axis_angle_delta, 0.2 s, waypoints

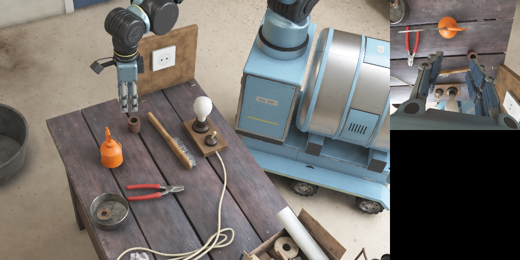R 615 700 227, 0 1 -100, 47 -88 -1, 55. Camera 178 1655 1271, 16 -65 -75, -95 -30 6

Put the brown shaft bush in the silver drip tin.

position: 1.5 -3.8 -2.3; rotation: -0.99 -0.15 -0.05 0.4; gripper: 5.9
